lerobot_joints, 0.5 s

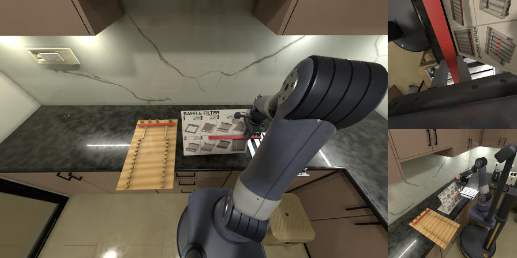R joints 20 26 100 1 53 -113, 422 -131 213, 0 1 -100, 100 3 0, 21. Torso joints 575. Base. Head 0 52. Camera 17 153 787, 62 0 -78, 0 -100 0
{"j1.pos": 20.2, "j2.pos": 26.3, "j3.pos": 100.5, "j4.pos": 0.6, "j5.pos": 53.4, "j6.pos": -112.5, "grip.pos": 19, "t1.pos": 575.3, "forward.pos": 0.0, "left.pos": 0.0, "turn_left.pos": 0.0, "pan.pos": 0.0, "tilt.pos": 51.5}

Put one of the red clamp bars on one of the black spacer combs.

{"j1.pos": 35.6, "j2.pos": 34.0, "j3.pos": 87.5, "j4.pos": 0.1, "j5.pos": 58.7, "j6.pos": -127.6, "grip.pos": 0, "t1.pos": 575.4, "forward.pos": 0.1, "left.pos": 0.0, "turn_left.pos": 0.0, "pan.pos": 0.0, "tilt.pos": 51.5}
